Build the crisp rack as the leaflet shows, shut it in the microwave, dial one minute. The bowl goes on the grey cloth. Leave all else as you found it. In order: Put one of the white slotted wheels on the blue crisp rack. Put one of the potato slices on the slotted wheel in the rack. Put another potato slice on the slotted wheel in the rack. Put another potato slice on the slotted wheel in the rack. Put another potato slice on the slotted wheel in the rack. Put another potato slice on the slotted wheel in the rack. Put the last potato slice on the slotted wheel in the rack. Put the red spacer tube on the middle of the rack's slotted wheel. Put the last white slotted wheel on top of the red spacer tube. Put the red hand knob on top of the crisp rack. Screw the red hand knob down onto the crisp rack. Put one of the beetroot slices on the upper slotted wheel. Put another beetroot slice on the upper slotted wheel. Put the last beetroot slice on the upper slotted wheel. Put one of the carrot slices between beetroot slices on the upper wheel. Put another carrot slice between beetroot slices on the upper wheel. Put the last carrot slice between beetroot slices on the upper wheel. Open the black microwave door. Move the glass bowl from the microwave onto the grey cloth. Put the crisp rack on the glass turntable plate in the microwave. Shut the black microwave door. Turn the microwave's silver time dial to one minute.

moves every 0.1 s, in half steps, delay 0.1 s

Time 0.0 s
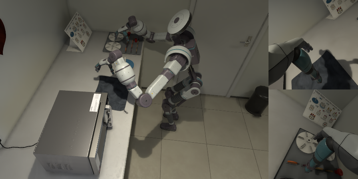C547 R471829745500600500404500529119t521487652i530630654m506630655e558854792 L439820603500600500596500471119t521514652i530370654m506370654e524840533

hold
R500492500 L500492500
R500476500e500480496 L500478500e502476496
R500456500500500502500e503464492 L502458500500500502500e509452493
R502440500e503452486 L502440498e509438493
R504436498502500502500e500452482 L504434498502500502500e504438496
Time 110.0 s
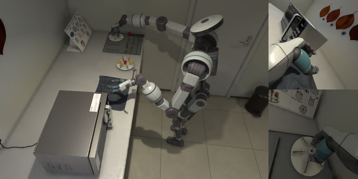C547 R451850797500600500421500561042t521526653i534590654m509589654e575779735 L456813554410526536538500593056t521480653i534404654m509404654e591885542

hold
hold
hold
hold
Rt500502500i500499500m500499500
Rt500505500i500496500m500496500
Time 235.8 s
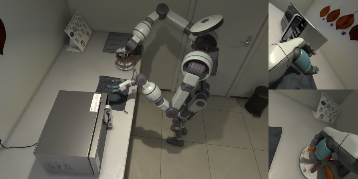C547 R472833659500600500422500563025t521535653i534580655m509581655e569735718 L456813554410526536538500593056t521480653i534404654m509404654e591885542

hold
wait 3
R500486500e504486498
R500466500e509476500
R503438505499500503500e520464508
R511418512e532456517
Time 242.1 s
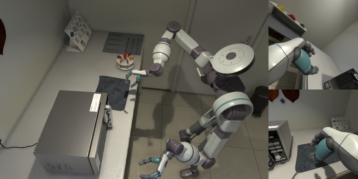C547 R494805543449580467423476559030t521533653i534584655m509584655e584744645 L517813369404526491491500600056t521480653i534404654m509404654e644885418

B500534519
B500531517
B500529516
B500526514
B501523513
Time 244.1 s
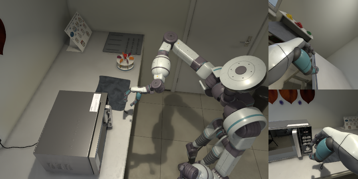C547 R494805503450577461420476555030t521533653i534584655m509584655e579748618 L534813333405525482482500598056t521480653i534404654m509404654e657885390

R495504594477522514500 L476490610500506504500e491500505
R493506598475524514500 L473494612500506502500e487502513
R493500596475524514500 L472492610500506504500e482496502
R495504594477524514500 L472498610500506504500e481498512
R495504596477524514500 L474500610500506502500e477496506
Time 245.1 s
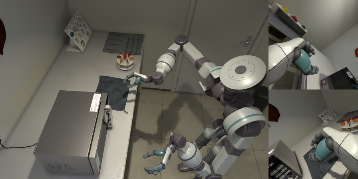C547 R489805552418543462454493589030t521533653i534584655m509584655e612769640 L521810391402519491490500600056t521480653i534404654m509404654e643883394

R494502560485514509500 L471492598500506502500e445484503
R496502540489510505500 L469496592500506502500e444482499
R498498522496506504500 L467492591502508504500e437474490
R499500508498504502500 L463496595e434472498
Re500506500 L458496601500508502500e435480530
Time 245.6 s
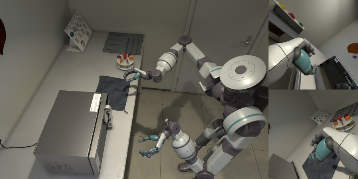C547 R488805565413535466464500593030t521533653i534584655m509584655e617771641 L513808416401516495495499600056t521480653i534404654m509404654e628877394

L454494606500508502500e442488557
L450500608500508502500e449492570
L448492606500506504500e447484569
L444494601500506504500e449480568
L443496597500506504500e452478566
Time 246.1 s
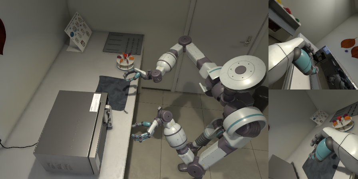C547 R488805565412534466464500593030t521533653i534584655m509584655e617771641 L500807444401513499499500600056t521480653i534404654m509404654e613873411

L439496595500508504500e448472557
L437496595500508504500e435458532
L437496591500508502500e421442511
L438496585500506502500e412426492
L447498569502506502500e426434493
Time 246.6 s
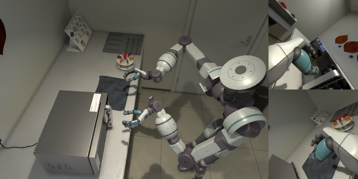C547 R488805565412534466464500593030t521533653i534584655m509584655e617772641 L486805466401510504504500600056t521480653i534404654m509404654e600865419

L463498549e448450497
L479500526e470472497
L493496511
hold
hold
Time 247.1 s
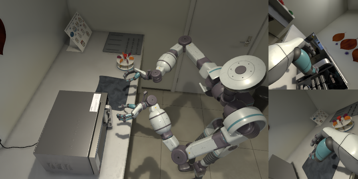C547 R488805564412534466464500593030t521533653i534584655m509584655e617771641 L477805478401508506506500600056t521480653i534404654m509404654e587853419

hold
L486500501e485484489
L472500503e477474488
L457500504e471464491
L449502505e472466497
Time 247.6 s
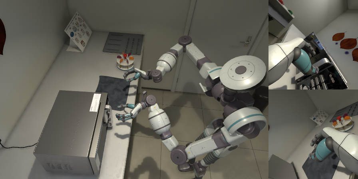C547 R488805564412534466464500593030t521533653i534584655m509584655e617771641 L474805478401508506506500600056t521480653i534404654m509404654e584849417

L447500505e468460497
L449500505e467456493
L457498504498502500500e469458491
L470500503e479468492
L486502503500502498500e488484495
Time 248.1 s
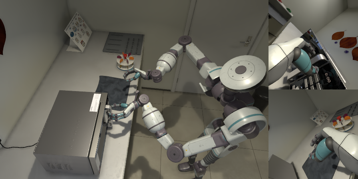C547 R488805564412534466464500593030t521533653i534584655m509584655e617771641 L461805479401508506507501600056t521480653i534404654m509404654e576839416

hold
L500502500
hold
hold
hold
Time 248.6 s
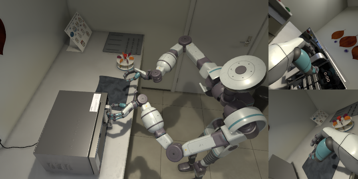C547 R488805564412534466464500593030t521533653i534584655m509584655e617771641 L460805479401509507507500600056t521480653i534404654m509404654e575838416

Lt500496500i500503500m500503500
Lt500495500i500505500m500505500
Lm500505500
Lt500496500i500505500m500505500
Lt500496500i500505500m500505500
Lm500505500
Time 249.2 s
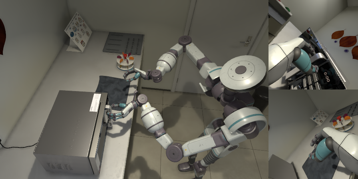C547 R488805564412534466464500593030t521533653i534584655m509584655e617771641 L460805479401509507507500600045t522475653i534410654m509410654e575838416

Lt500497500i500504500m500505500
Lt500496500i500504500m500505500
Li500504500m500505500
Lt500496500i500504500m500505500
Lt500496500i500504500m500505500
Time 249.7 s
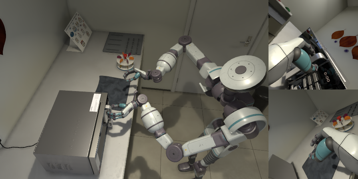C547 R488805564412534466464500593030t521533653i534584655m509584655e617771641 L460805479401509507507500600032t522470653i534416654m509418654e575838416

Lt500496500i500504500m500505500
Lt500496500i500505500m500505500
Lt499500500i500505500m500505500
Li500505500m500500499
Li500505500m500499499
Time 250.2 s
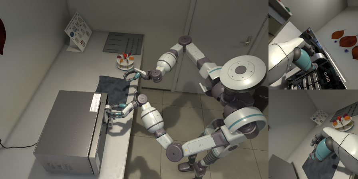C547 R488805564412534466464500593030t521533653i534584655m509584655e617771641 L460805480401509507507500600024t522467653i534422655m509424655e575838416

Li500505500
Lt501493499i499502499m500504499
Lt502482495i499506497m499509497
Lt503472491i498511495m499514495
Lt503471490i498513495m499513494
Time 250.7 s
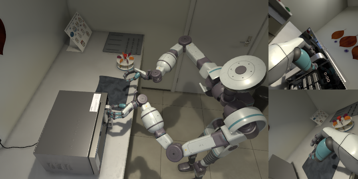C547 R488805564412534466464500593030t521533653i534584655m509584655e617771641 L460805480401509507507500600018t522464653i534426654m509426654e575838416

Lt502474492
Li498513496
Lm499510496
hold
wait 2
L523500490500504500500
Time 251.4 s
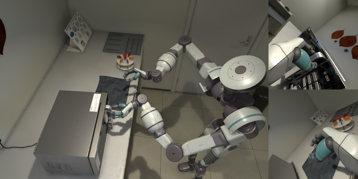C547 R488805565412534466464500593030t521533653i534584655m509584655e617771641 L459805480401509508508500600013t522461652i534427654m509428653e575838416

L546500482500510500500
L573500471500520500500e536534419
L590500460500526500500e548536394
L599500451500530500500t502478493i498513496m499509496e558534377
L596500445500532500500t501482494i498513496e566526370
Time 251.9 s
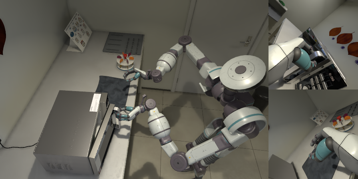C547 R488805564412534466464500593030t521533653i534584655m509584655e617771641 L477805474404509525525499597001t522454650i533430653m508436650e585846396

L592502440500534502500e573516362
L589500434498534502500m500504499e580504359
L587500428498534500500t502480493e588492354
L586500424498534500500e596480350
L580500417500534500500
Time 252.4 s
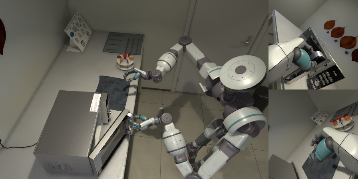C547 R488805565412534466464500593030t521533653i534584655m509584655e617771641 L501805459415509552552500585001t522456651i534431653m509437650e605846361

L576500413500534500500e631482368
L571500408498534500500e651492388
L565500406498534502500e660490402
L557500407500532502500e655474412
L551500408500530502500e641450413
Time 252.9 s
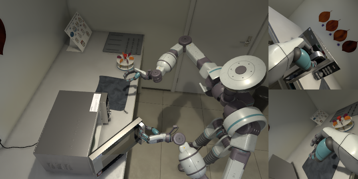C547 R488805564412534466464500593030t521533653i534584655m509584655e617772641 L519805438434509574575499567001t522456651i534431653m509437650e642842333

L545500408500528502500
L539500405498528500500
L533498401498530500500t501481493i497512496m499504497
L532500395500532500500
L526500396500530500500i498510496
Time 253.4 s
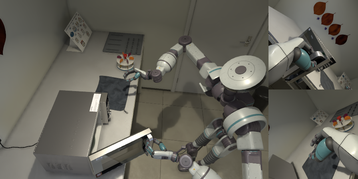C547 R488805564412534466464500593030t521533653i534584655m509584655e617772641 L530805415456508589589499545001t521455651i533431653m508437650e669813311

L519500409498526500500
L511500421498522502500
L509500427498520502500i498512496m500505498e520410482
L505500428498520500500e511434489
L503500428498520500500e505456494
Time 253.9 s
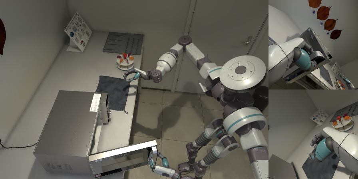C547 R488805565412534466464500593030t521533653i534584655m509584655e617772641 L534805395475508596597500525000t521455651i533431653m508437650e677788305

L500500434498518500500
R500500500 L501500446498516500500
L499500464500510500500
L502500482t501482494i498510497
hold
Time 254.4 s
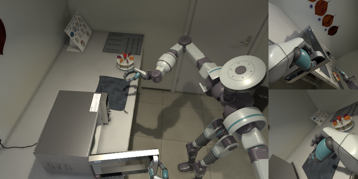C547 R488805564412534466464500593030t521533653i534584655m509584655e617771641 L535805383486508599599499514000t521455651i533431653m508437650e676784304

L502500500
hold
Rt500498501i500503500
Rt500482502i500522499m500511500
Rt499458499i499547493m500535497 Lm499506496
Rt499437485i498563481m498560486
